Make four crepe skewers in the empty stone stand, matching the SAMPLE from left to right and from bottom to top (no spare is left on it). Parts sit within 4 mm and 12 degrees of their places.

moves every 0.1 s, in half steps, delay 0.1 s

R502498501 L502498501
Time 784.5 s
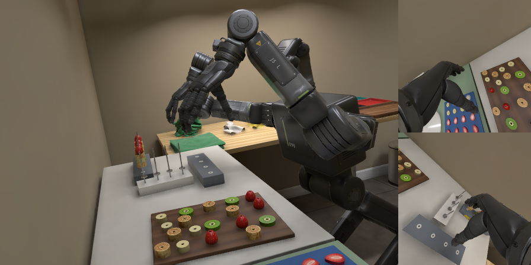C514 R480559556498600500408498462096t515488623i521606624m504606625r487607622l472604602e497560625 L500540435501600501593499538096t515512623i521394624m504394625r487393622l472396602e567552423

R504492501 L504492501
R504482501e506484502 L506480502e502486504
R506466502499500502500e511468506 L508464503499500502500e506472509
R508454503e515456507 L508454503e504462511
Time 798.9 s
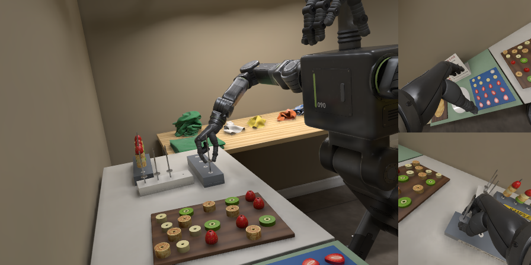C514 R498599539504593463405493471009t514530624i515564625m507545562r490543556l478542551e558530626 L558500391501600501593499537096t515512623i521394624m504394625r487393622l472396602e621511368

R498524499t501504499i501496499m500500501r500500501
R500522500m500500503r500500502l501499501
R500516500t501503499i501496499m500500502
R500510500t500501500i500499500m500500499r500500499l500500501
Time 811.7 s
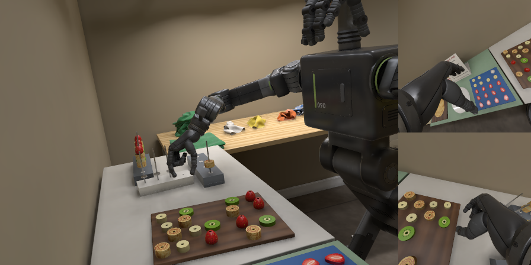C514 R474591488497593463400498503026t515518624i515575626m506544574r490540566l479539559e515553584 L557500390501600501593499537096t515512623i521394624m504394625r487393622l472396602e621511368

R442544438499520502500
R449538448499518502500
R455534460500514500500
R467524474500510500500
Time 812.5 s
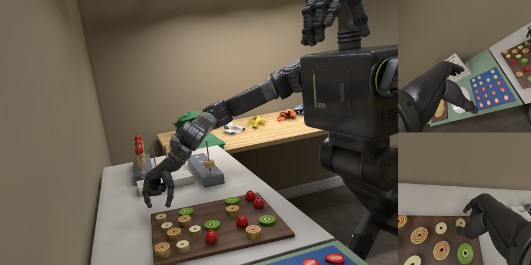C514 R456605469490593464402498522026t515518624i515575626m506544574r490540566l479539559e510560557 L557501390501600501593499537096t515512623i521394624m504394625r487393622l472396602e621511368

hold
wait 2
R502498504
R502498507
hold
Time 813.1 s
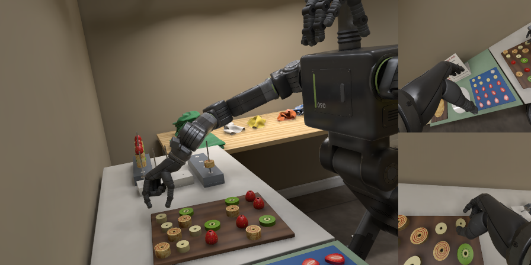C514 R456605470490593464402498522026t515518624i515575626m506544574r490540566l479539559e510560557 L557501390501600501593499537096t515512623i521394624m504394625r487393622l472396602e621511368

hold
hold
Re496488499
R502496501e490470500
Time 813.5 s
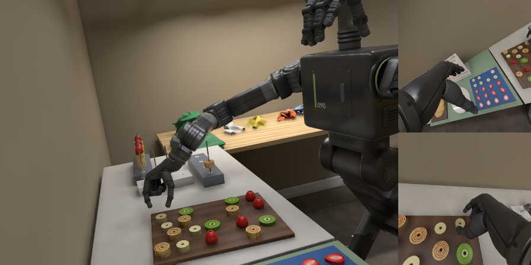C514 R457605470490593464402498522026t515518624i515575626m506544574r490540566l479539559e510560558 L557501390501600501593499537096t515512623i521394624m504394625r487393622l472396602e621511368

Re487460500
Re487456497
Re488454496
Re491458496
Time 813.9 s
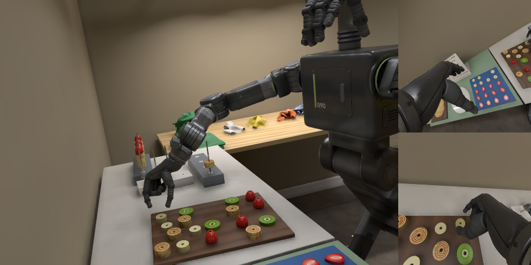C514 R457605470490593464402498522026t515518624i515575626m506544574r490540566l479539559e508553558 L557501390501600501593499537096t515512623i521394624m504394625r487393622l472396602e621511368

hold
hold
hold
R502514504500502500500
